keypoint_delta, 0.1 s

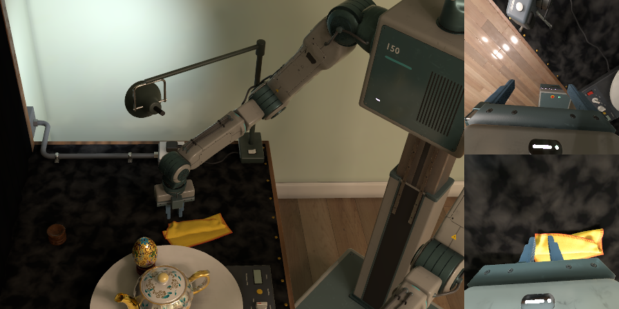R -92 1492 1311, -2 100 6, 96 0 27, 25. L 284 1307 616, 0 100 0, -75 0 66, 110. Camera 1543, 4 69 73, 100 -6 0

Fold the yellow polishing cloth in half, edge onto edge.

R499525505500500496501500493 L500500500500500500500500500
